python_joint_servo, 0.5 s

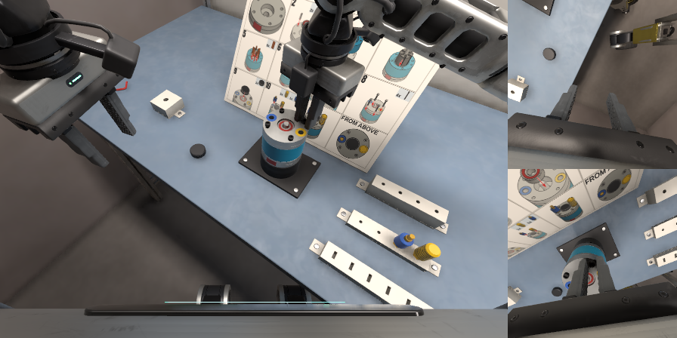R joints 76 30 -69 106 -98 105 122, 413 -94 143, 0 1 -100, -76 -65 -1, 16. L joints 106 60 -92 132 -76 93 -38, 313 199 195, 0 0 -100, -93 36 0, 50. Torso joints 382. Base. Head 0 57. Camera 110 0 441, 54 0 -84, 0 -100 0
right.servo_j([1.319, 0.526, -1.212, 1.850, -1.717, 1.838, 2.128])
right.gripper.move(0.016)
left.servo_j([1.850, 1.039, -1.601, 2.311, -1.322, 1.630, -0.664])
left.gripper.move(0.050)
torso.move(0.382)
base.move(0.000, 0.000, 0.000)
head.move(0.000, 1.000)

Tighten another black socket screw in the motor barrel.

right.servo_j([1.341, 0.531, -1.239, 1.847, -1.701, 1.820, 1.518])
head.move(0.000, 0.998)
